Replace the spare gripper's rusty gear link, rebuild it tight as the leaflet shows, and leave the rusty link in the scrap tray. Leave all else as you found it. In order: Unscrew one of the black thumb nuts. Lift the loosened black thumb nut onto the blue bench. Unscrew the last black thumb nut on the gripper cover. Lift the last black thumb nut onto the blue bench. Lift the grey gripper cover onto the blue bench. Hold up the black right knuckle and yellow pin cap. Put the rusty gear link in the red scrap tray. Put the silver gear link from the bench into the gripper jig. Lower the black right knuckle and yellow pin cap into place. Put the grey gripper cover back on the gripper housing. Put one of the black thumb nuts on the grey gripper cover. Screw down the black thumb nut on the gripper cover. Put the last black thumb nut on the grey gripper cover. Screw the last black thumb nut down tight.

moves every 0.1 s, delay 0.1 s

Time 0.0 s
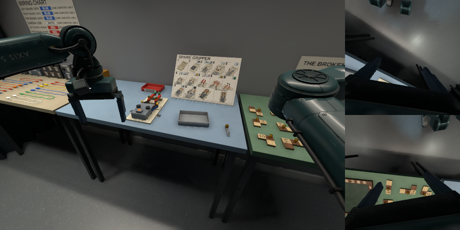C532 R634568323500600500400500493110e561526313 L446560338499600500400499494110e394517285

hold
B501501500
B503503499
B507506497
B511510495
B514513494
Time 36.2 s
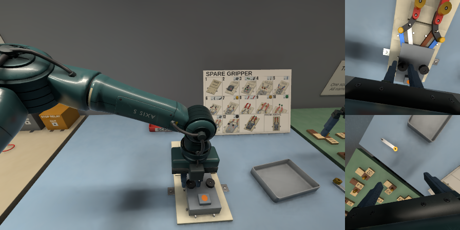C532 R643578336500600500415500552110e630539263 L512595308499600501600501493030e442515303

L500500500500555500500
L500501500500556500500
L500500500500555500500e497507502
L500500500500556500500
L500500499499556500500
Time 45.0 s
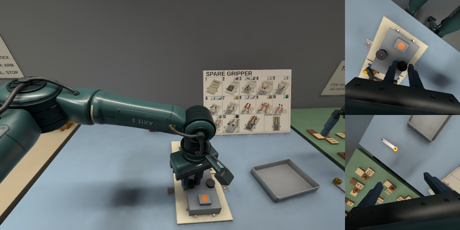C532 R643578336500600500415500552110e630539263 L512595308499600501407500463030e438528306

L500500500500532500500e500500500
L500500500500512500500
hold
hold
L500500500500499500470
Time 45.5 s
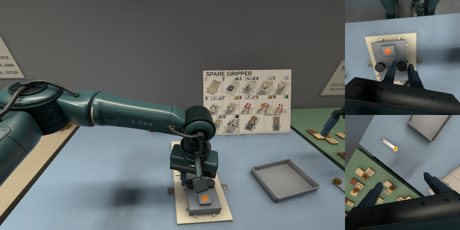C532 R643578336500600500415500552110e630539263 L512595308499600501403499524030e438529306

hold
hold
hold
L500500500500497500500
L500500500500478500500
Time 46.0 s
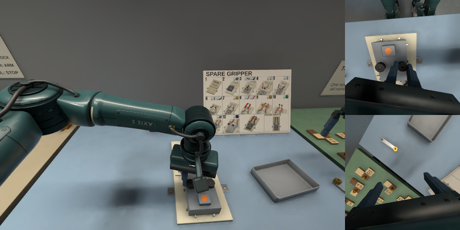C532 R643578336500600500415500552110e630539263 L512595308499600501403499523023e438529306

L500500500500458500500
L500500500500449500500
L500500500499447500500
L500500500500446500500
L500500500500447500500e502490498
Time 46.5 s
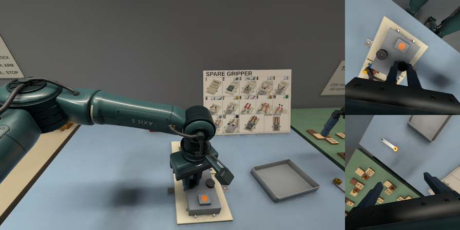C532 R643578336500600500415500552110e630539263 L512595308499600501408500462023e438528306

L500500500500448500500
L500500500500448500500
L500500500500447500500
L500500500500447500500
L500500500500447500500
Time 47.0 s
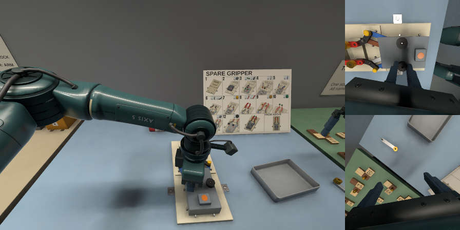C532 R643578336500600500415500552110e630539263 L512594308499600501492501400023e439523305

L500500500500447500500
L500500500500447500500
L500500500500447500500
L500500500500448500500
L500500500500447500500e503489497
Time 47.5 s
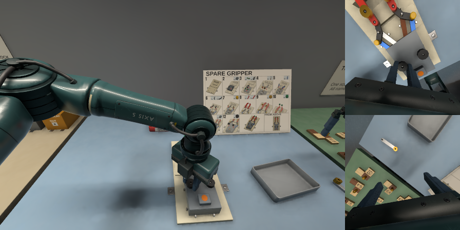C532 R643578336500600500415500552110e630539263 L512594308499600501580501440023e440520304

L500500500500447500500
L500500500500447500500
L500500500500448500500
L500499501500451500500
L500498500500469500500
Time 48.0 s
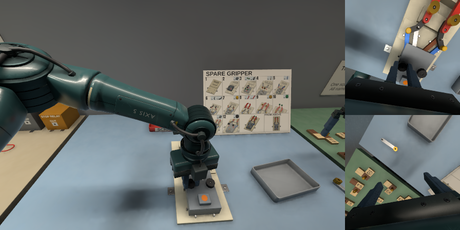C532 R643578336500600500415500552110e630539263 L512594308499600501597501525023e442514302

L500496500500489500500
hold
hold
hold
L500495500
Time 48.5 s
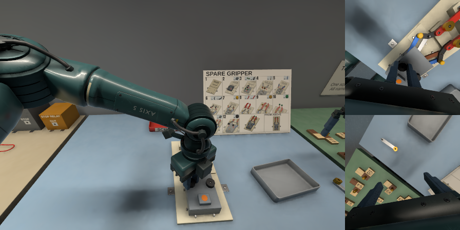C532 R643578336500600500415500552110e630539263 L512593308499600501581500559023e443512301

L500490500500501500500
L499485500500508500500
L497483499500519500500
L493489496500534500500
L489496494500547499500
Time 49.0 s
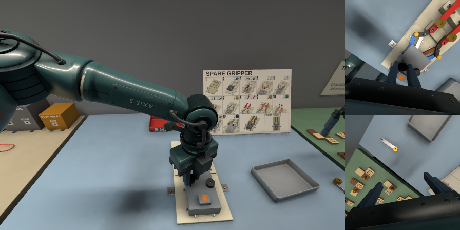C532 R643578336500600500415500552110e630539263 L512588308499600501586500551023e441510301

L484500492500553499500
L480500490500554500500e478506500
L477500487500554500500e476506499
L474500486499555500500e472507498
L473501486499554500500e472509497
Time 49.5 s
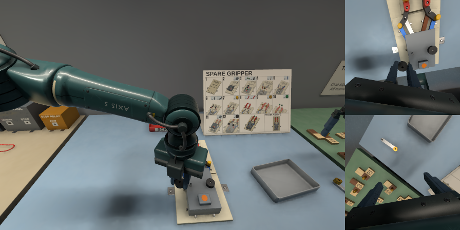C532 R643578336500600500415500552110e630539263 L502586303500600501589500454023e429514301

L475501487500554500500e474508496
L479502489500554500500e479508496
L483505491500553500500
L488515494500550500500
L491526495500543500500
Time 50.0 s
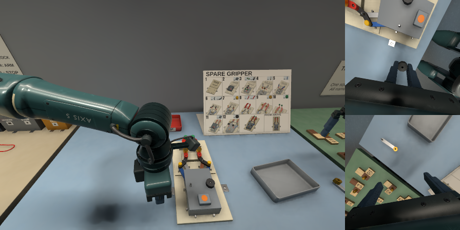C532 R643578336500600500415500552110e630539263 L490588296500600500508500400023e416519299

L495531497500527501500
L498531499500512500500
L500526500
L500521500
L500514500e503504502
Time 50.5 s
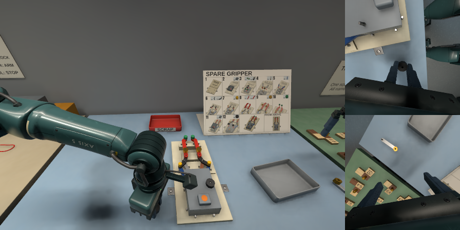C532 R643578336500600500415500552110e630539263 L488603295499600500465499407023e415530301

L500508500
hold
hold
hold
hold
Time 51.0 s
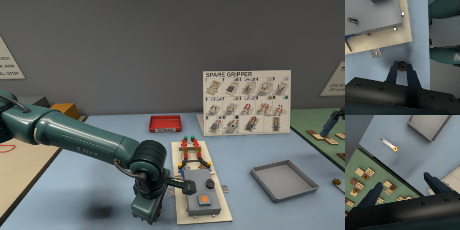C532 R643579336500600500415500552110e630539263 L488608295499600500465500406023e416532302

L500501500500500500511
hold
hold
hold
L500497500
L500493500
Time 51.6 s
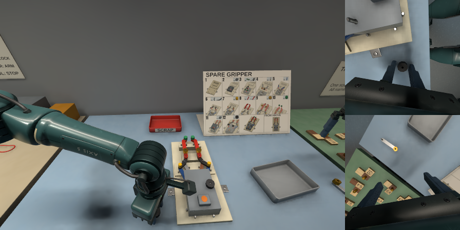C532 R643579336500600500415500552110e630539263 L488608295499600500465500406034e416532302

L500485500
L500475500
L502468501500506500500
L505463502500516500500
L511468504500529500500
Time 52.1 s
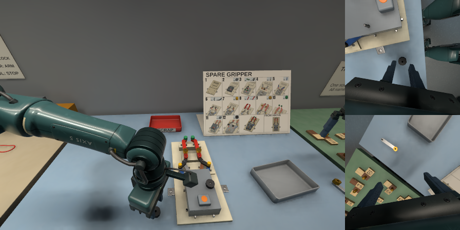C532 R643579336500600500415500552110e630539263 L488597295499600500461500408034e415526300

L519479506500542500500
L527490509500550499500
L534497512500553499500e531506509
L538500514500553500500e538507509
R500500500 L542500514500553500500e541509508
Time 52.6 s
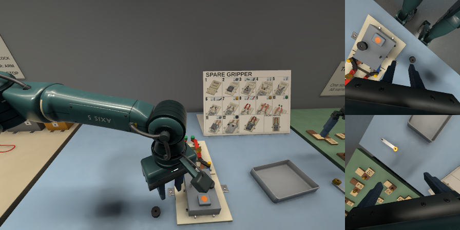C532 R643578336500600500415500552110e630539263 L500587299500600500407500462034e425524303

L541500514500553499500e539508505
L540500514501554499500
L534502512501553499500
L527505509501553499500
L518508507500544499500
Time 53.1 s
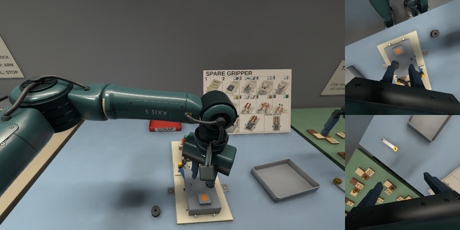C532 R643578336500600500415500552110e630539263 L521586307499600500419499558034e446528306

L511508504501530500500
L505507502501516500500
hold
L500501500500501500500
hold
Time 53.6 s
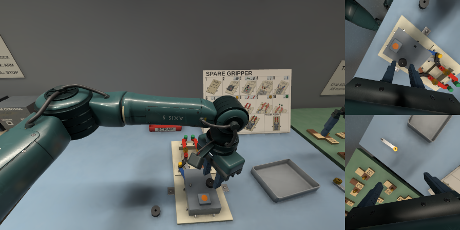C532 R643578336500600500415500552110e630539263 L527590309499600500456499590034e452532306

hold
L500502500
L500505501500500499500
L500509501
L500512500
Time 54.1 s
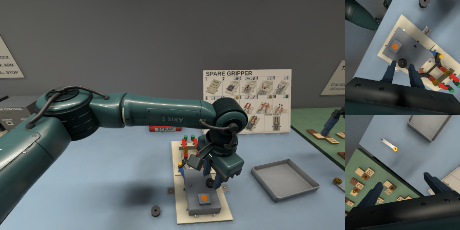C532 R643578336500600500415500552110e630539263 L527591309499600500456499590034e452532306

L500511499
L500507500
L500503500
hold
hold
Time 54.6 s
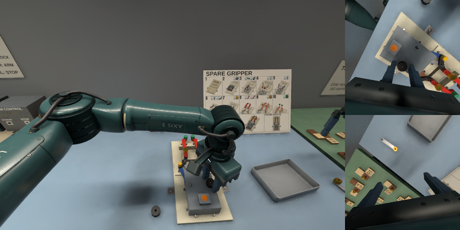C532 R643578336500600500415500552110e630539263 L527595309500600500456500590034e452535306

hold
L500500500500500500466
hold
hold
hold
hold
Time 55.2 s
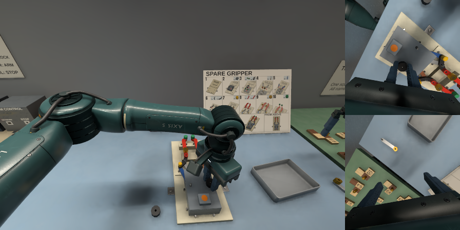C532 R643578336500600500415500552110e630539263 L527595309500600500456500590023e452535306

hold
L500500500500487500500
L500500500500464501500
L500500500499448501500
L500500501499444500500
L500500501500443500500
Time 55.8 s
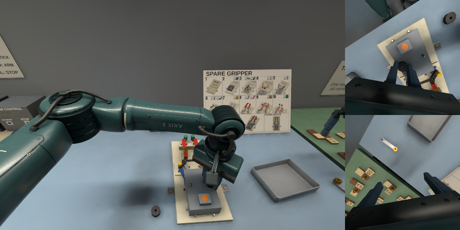C532 R643578336500600500415500552110e630539263 L527595309500600500415500552023e452534306

L500500500500443501500
L500500500499444501500e501492499
L500500500499443500500
L500500500500443501500
L500500500500444501500
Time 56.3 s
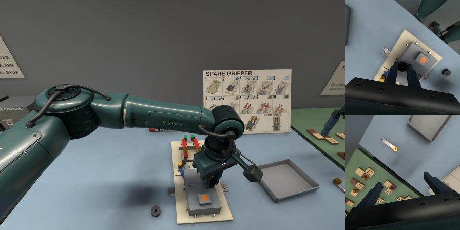C532 R643578336500600500415500552110e630539263 L527595309500600500414500449023e452531306

L500500500499442500500
L500500500499443500500
L500500500499443501500
L500500500499444501500
L500500500499443501500
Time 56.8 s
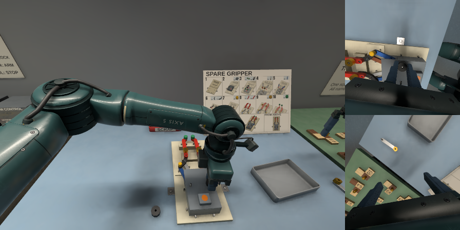C532 R643578336500600500415500552110e630539263 L527595309500600500504500400023e453529305

L499500500499443501500
L500500500499443501500
L500500500500443501500
L500500500500443500500
L500500500499442500500
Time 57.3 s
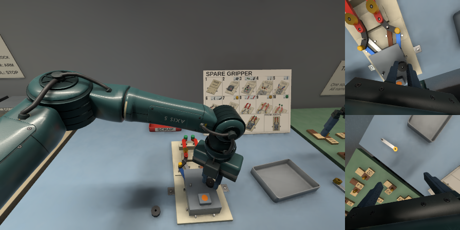C532 R643578336500600500415500552110e630539263 L527595309499600501590501457023e454525304

L500500500499444500500
L500500500500443500500
L500500500500442500500
L500500500499443500500
L500500500499444500500
